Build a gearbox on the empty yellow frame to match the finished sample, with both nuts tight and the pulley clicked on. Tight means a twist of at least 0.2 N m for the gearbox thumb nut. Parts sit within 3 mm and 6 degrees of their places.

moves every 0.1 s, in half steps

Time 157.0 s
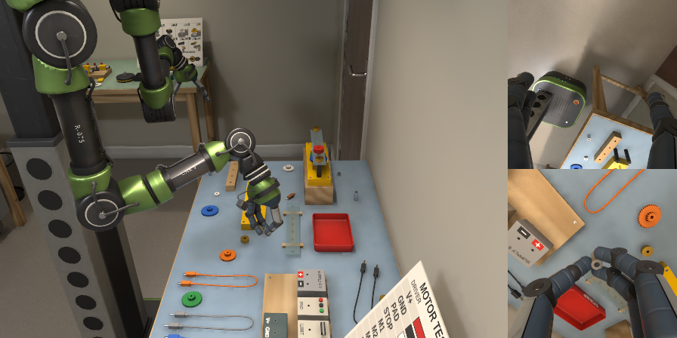C531 R502676477500600499421500561000t500492645i512510646m488505646e410635452 L428664669499600500596501526126t500575645i512426647m488426647e420633582

R501494610503470499500
R498496613503470499500
R493498613502470501500
R490498611502470501500
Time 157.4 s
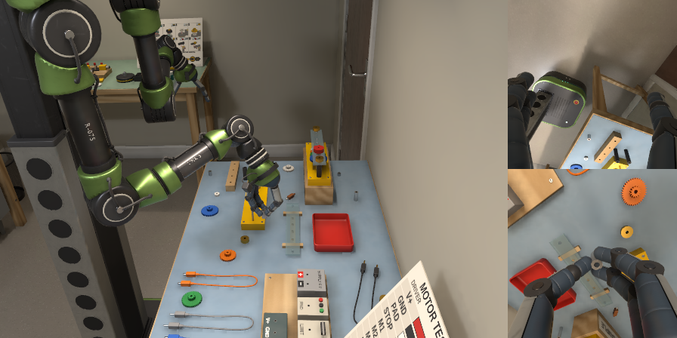C531 R502675496500600499411500546000t500492645i512510646m488505646e416635455 L428664669499600500596501526126t500575645i512426647m488426647e420633582

R484498609502470501500
R482500608502470501500
R481500607502470501500
R482502608502472501500t500503499m500501501
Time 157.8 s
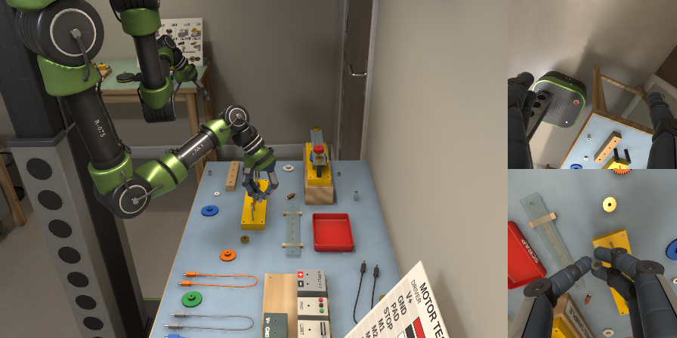C531 R499676516500600499404500529000t500492645i512510646m488505646e421634461 L428664669499600500596501526126t500575645i512426647m488426647e420633582

R482502608503472499500
R482502608503472499500i500495498m500499500
R483502606503472499500t500504498
R483510591502476501500
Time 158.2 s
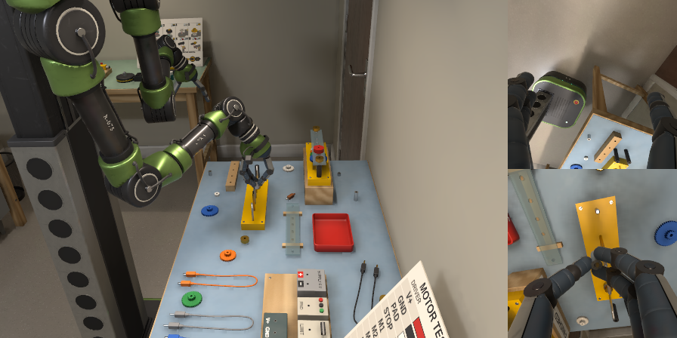C531 R497676535500600500401500513000t500492645i512510646m488506646e426633469 L428664669499600500596501526126t500575645i512426647m488426647e420633582

R486522570502480501500
R490530542t500503499
R496530518
R498522504t500502499i500496499m500501500
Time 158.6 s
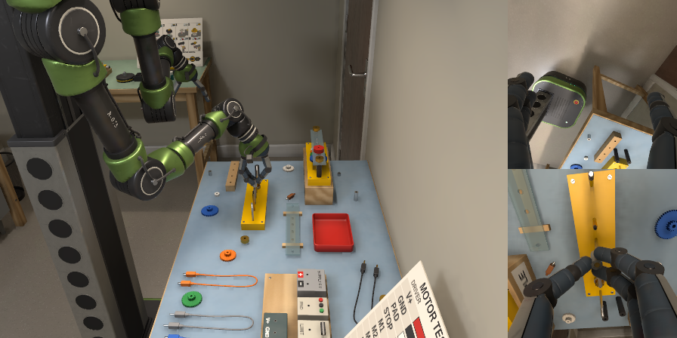C531 R495681542500600500400500506000t500492645i512510646m488506646e428632473 L428664669499600500596501526126t500575645i512426647m488426647e420633582

R498510499
hold
hold
hold
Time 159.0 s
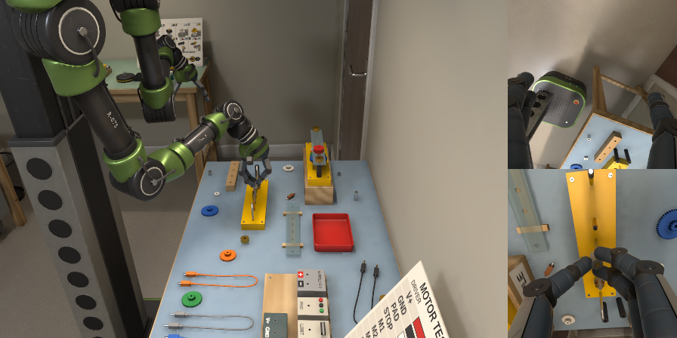C531 R495682542500600501400500506000t500492645i512511646m488506646e428632473 L428664669499600500596501526126t500575645i512426647m488426647e420633582

R497500497503500503500
R497500497504500506500
R498500495506500507500
R497498497506500507500
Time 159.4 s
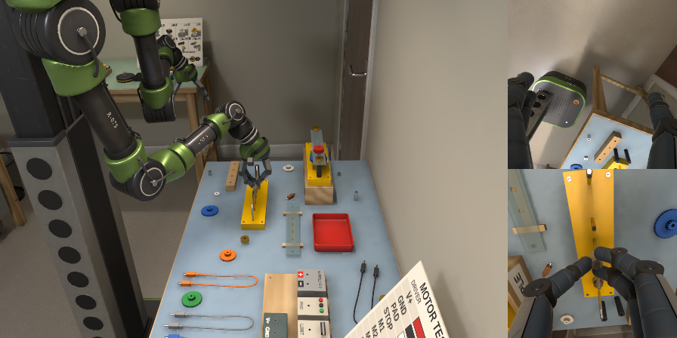C531 R495682542496600503400496506000t500492645i512511646m488506646e428632473 L428664669499600500596501526126t500575645i512426647m488426647e420633582

R497498497506500507500
R497498497504500506500
hold
hold
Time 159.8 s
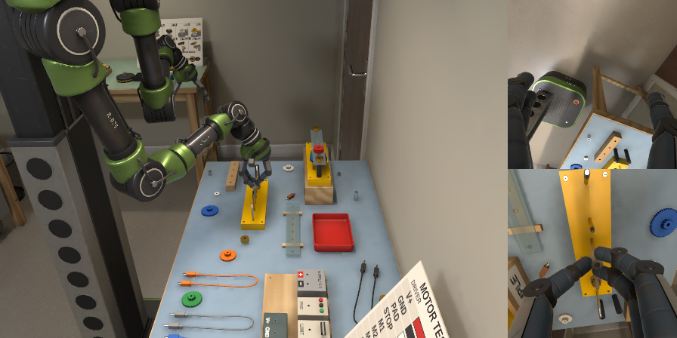C531 R495682542493600505400493506000t500492645i512511646m488506646e428632472 L428664669499600500596501526126t500575645i512426647m488426647e420633582

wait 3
R500500500
hold
R500502500
R498502499
hold
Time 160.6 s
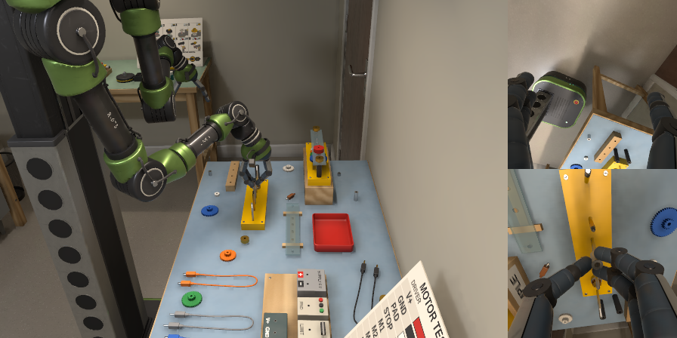C531 R495683542493600505400493506000t500492645i512511646m488506646e428632472 L428664669499600500596501526126t500575645i512426647m488426647e420633582

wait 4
R499500497
R498502499
hold
R498502499
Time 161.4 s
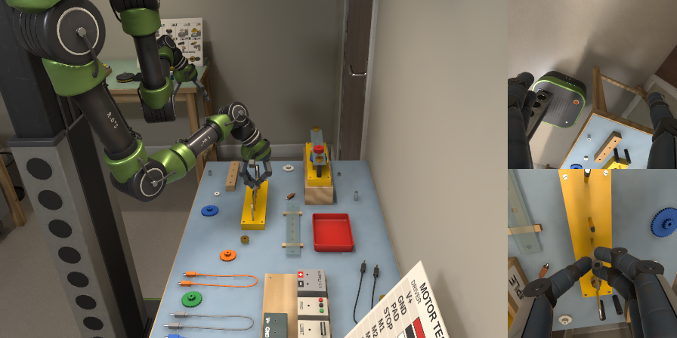C531 R495683542493600505400493506000t500492645i512511646m488506646e428632472 L428664669499600500596501526126t500575645i512426647m488426647e420633582

R500502500
hold
hold
R499500497t500501500m500499500
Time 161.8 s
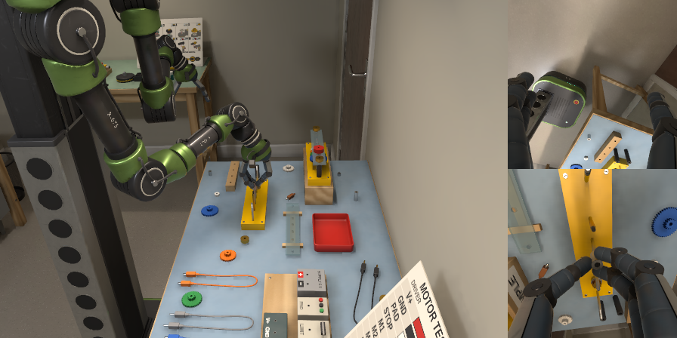C531 R495684542493600505400493506000t500492645i512511646m488506646e429632473 L428664669499600500596501526126t500575645i512426647m488426647e420633582

hold
hold
hold
hold
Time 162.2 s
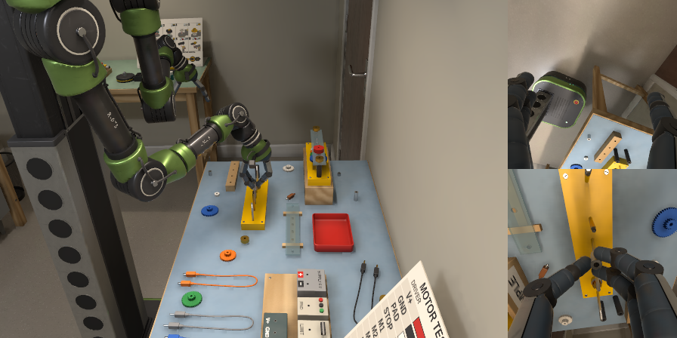C531 R495684542493600505400493506000t500491645i512510646m488506646e428632473 L428664669499600500596501526126t500575645i512426647m488426647e420633582

R498504499
R496508498
R496512498
R497512497
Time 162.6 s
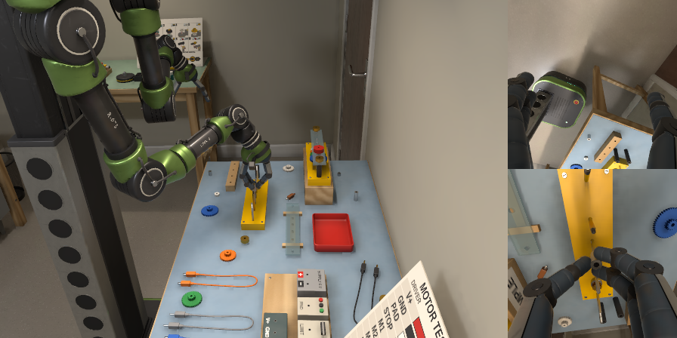C531 R495685542493600505400493506000t500491645i512510646m488506646e428632472 L428664669499600500596501526126t500575645i512426647m488426647e420633582

R499512497
R499514497
R499514497
R497512497
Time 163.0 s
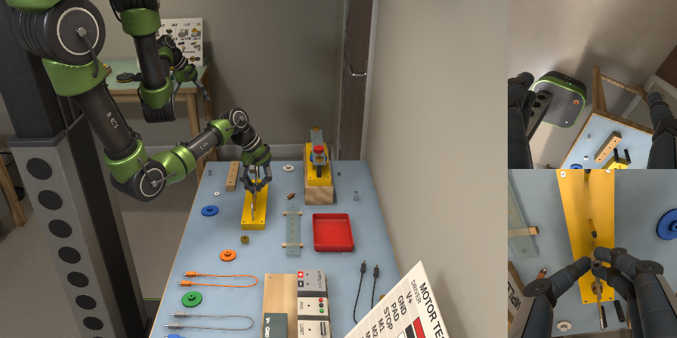C531 R495688542493600505400493506000t500491645i512510646m488506646e428632472 L428664669499600500596501526126t500575645i512426647m488426647e420633582

R497512497
R498512499
R498512499
R500512500
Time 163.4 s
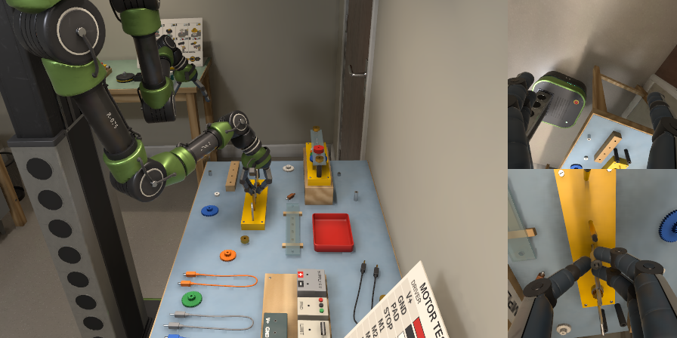C531 R495690542493600505400493506000t500491645i512510646m488506646e428632472 L428664669499600500596501526126t500575645i512426647m488426647e420633582

R499512497
R499512497
R499512497
R499512497
